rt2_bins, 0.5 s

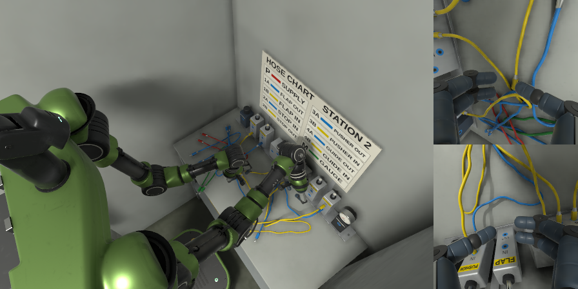R 632 -133 153, 0 0 -100, 17 99 0, 23, tips 0 -21 130, 12 19 130, -12 19 131. L 529 96 70, 45 1 -89, -89 11 -45, 23, tips 0 21 130, 12 -20 130, -12 -20 131. Base. Camera 212 -380 1277, 22 48 -85, 83 -54 -10

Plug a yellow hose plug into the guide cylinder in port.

0 128 128 128 128 128 128 208 128 128 128 128 128 128 128 128 128 127 119 113 128 135 130 208 128 128 128 128 128 128 128 128 128 128 128 128
